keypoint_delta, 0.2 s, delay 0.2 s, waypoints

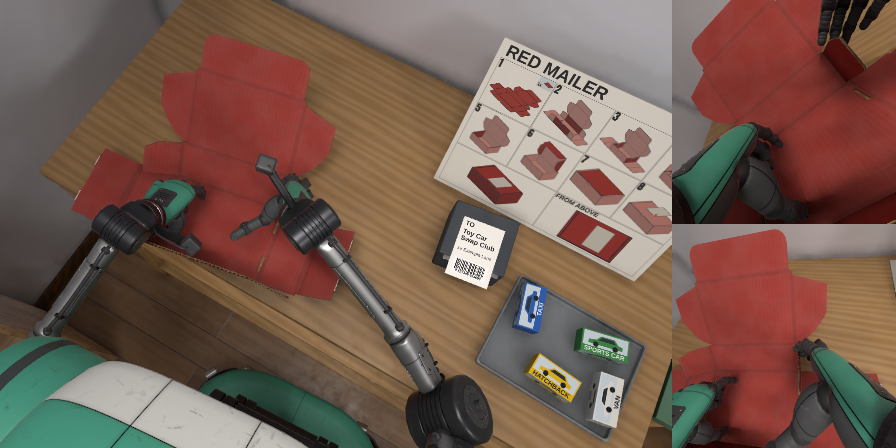R -121 854 336, -71 70 2, 46 45 77, 96, tips 15 -36 106, 21 130 107, 4 131 108, -12 131 105, -30 123 85. L -262 945 356, 0 100 0, -33 0 -94, 57, tips 15 3 124, 15 -96 125, 6 -44 74, -10 -40 66, -21 -39 60. Base. Camera 960, 1 94 34, 100 -2 0

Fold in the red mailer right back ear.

R491510483500500500500501500t500500500i500500500m501499501r500499501l500501498 L499516498505500514495500485t502496501i501502501m500500500l500500500 B500500500
